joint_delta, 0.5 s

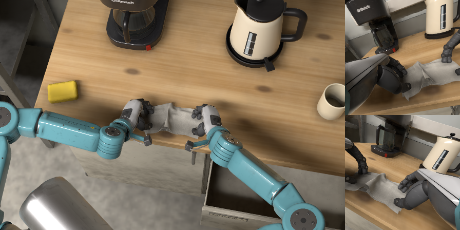R joints 119 61 -121 117 -130 33 -93, 559 -198 919, 11 42 -90, 99 1 12, 27, tips 15 26 124, 24 68 125, 7 68 125. L joints 101 13 -99 106 37 -78 124, 549 -57 920, 21 -38 -90, -96 -25 -12, 25, tips 15 -27 124, 24 -67 126, 7 -67 125. Torso joints 227. Camera -5 -269 2344, 37 9 -92, 19 -98 -2

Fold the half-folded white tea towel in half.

R493499501496493497503501t500500500i500500500m500500501 L493508497500492516492501t500501500i500499500m500500500
